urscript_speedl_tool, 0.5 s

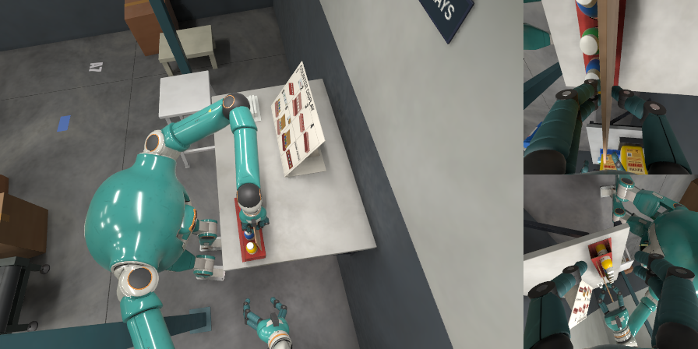R -77 937 0, -37 72 59, -93 -34 -16, 67, tips 0 -43 145, 12 41 147, -12 41 147. L -98 951 250, -1 99 -14, 99 4 14, 0, tips 0 7 144, 12 -7 145, -12 -7 146. Base. Camera 1928, -7 90 44, 100 8 0

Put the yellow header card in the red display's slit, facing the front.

speedl(in_tool([0.000, 0.000, 0.000, 0.00, 0.00, 0.00]), a=5) # right
rq_move(118) # right
set_thumb([0.000, 0.000, 0.000]) # right
set_index([0.000, 0.000, 0.000]) # right
set_middle([0.000, 0.000, 0.000]) # right
speedl(in_tool([-0.011, -0.003, -0.076, 0.00, 0.00, 0.00]), a=5) # left
rq_move(214) # left
set_thumb([0.000, 0.048, 0.007]) # left
set_index([0.000, -0.043, 0.007]) # left
set_middle([0.000, -0.043, 0.007]) # left
set_base([0.000, 0.000, 0.000])
